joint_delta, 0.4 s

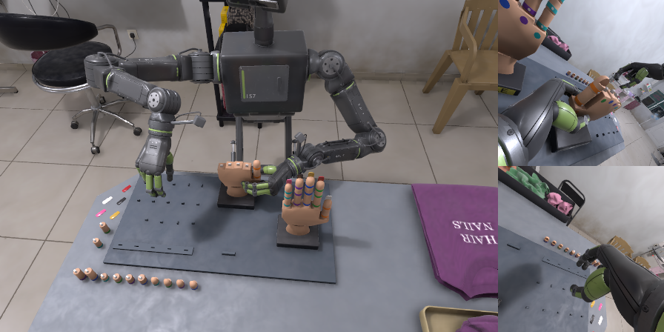R joints 122 59 -107 116 -111 80 -108, 499 -275 195, 8 -4 -100, 96 -26 9, 41, tips 15 19 124, 24 75 125, 7 75 125, -10 40 66, -21 40 59. L joints 28 34 -49 123 37 -26 93, 410 -59 103, -9 -98 -15, -100 9 -1, 22, tips 15 -28 124, 23 -65 125, 7 -65 125, -11 -43 56, -22 -41 51. Torso joints 330. Base. Camera 1028 -11 871, -66 -4 -75, -2 100 -4

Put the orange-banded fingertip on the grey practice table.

R524401556541570533550500t500500500i500499500r500500500l500500500 L499501498498499502497485t500471488i498517494m499514494r500500500l500500500 B500500500
